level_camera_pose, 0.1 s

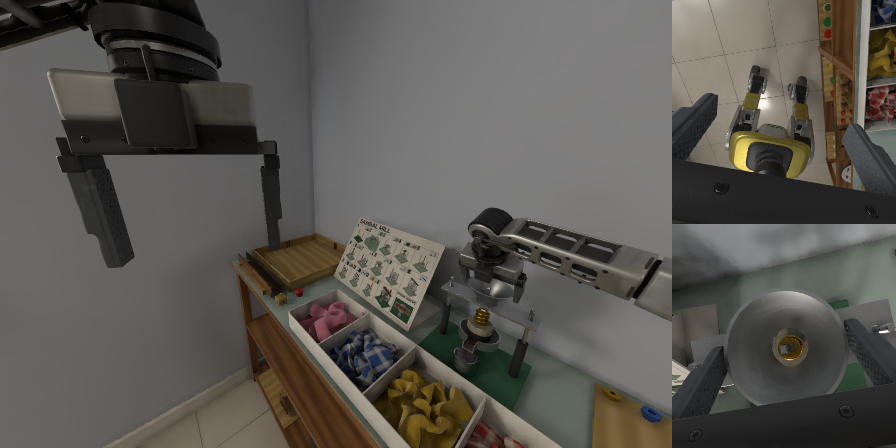R 389 321 493, 38 87 32, 63 1 -77, 101. L -118 74 184, 0 100 0, 96 0 29, 110. Base. Camera 1389, 0 30 95, 100 0 0
R597580373538587532563501423101 L470518296500600500596500529110 B500500500

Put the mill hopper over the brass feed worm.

R598586373539587532563500422091 L470519296
